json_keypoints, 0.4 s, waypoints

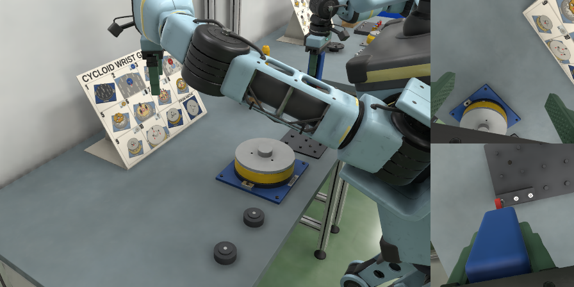R 400 -356 191, -1 0 -100, -1 100 0, 42. L 618 188 302, 0 0 -100, 60 -80 0, 110. Base. Camera 12 855 688, 46 -70 -54, -84 -54 0
{"right": {"points": [400.8, -355.9, 310.7, 400.3, -387.2, 190.7, 399.7, -325.3, 190.6]}, "left": {"points": [618.2, 188.6, 421.6, 657.0, 136.2, 301.8, 579.5, 240.0, 301.3]}, "base": [0.0, 0.0, 0.000]}

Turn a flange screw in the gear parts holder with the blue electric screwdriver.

{"right": {"points": [401.4, -355.5, 313.9, 400.8, -381.7, 194.0, 400.3, -329.9, 193.9]}, "base": [-0.2, -0.1, 0.000]}
